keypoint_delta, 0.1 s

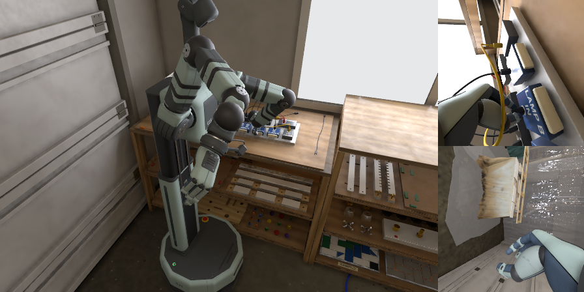R -85 469 462, -64 77 -3, 5 0 -100, 11, tips 13 22 104, 13 56 105, 6 37 62, -8 34 55. L 227 918 1492, -21 73 65, -95 2 -33, 0, tips 11 -31 104, 13 -50 106, 6 -37 55, -9 -35 49. Base. Camera 996, -2 58 81, 100 3 0

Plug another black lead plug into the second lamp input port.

R500500500500500496500500505t500500500i500500500m500500500r500500500 L499501500491501496510501503t501509500i499493499m499500507r500501507 B500500500
